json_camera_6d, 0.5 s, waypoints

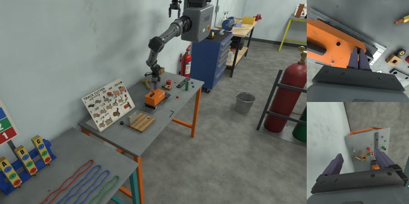R 221 -903 2064, 1 82 57, 84 31 -46, 94. L 21 -136 1855, 2 82 57, 28 -55 78, 8. Base. Camera 1079, -1 -82 -57
{"right": {"position": [0.221, -0.903, 2.064], "rotation": [0.549, -0.482, 0.683, 0.836, 0.306, -0.455], "gripper": 0.094}, "left": {"position": [0.021, -0.136, 1.855], "rotation": [-0.959, -0.146, 0.244, 0.284, -0.553, 0.783], "gripper": 0.008}, "base": [0.000, 0.000, 0.000]}

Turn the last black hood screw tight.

{"right": {"position": [0.221, -0.902, 2.065], "rotation": [0.549, -0.482, 0.683, 0.836, 0.306, -0.456], "gripper": 0.094}, "left": {"position": [0.022, -0.136, 1.855], "rotation": [-0.293, -0.542, 0.788, 0.956, -0.181, 0.231], "gripper": 0.006}, "base": [0.000, 0.000, 0.000]}
